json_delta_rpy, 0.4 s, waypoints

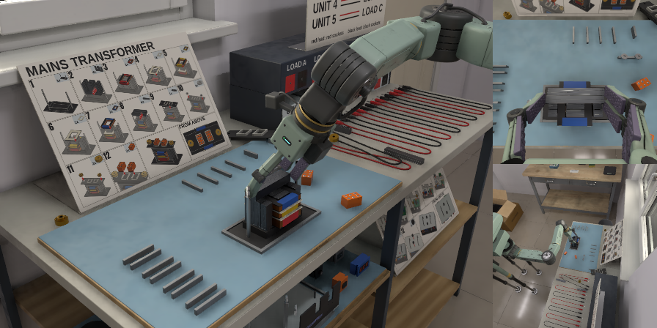R 742 287 103, 50 -7 -86, -13 -99 0, 95. Base. Camera 340 949 512, 51 -74 -44, -82 -57 0

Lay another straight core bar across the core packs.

{"arm": {"position": {"x": 1.7, "y": -0.3, "z": 0.1}, "rotation": {"roll": 0.1, "pitch": 0.2, "yaw": 0.2}, "grip": 0.72}, "base": {"forward": 0.7, "left": 0.2, "turn_left": 0.0}}
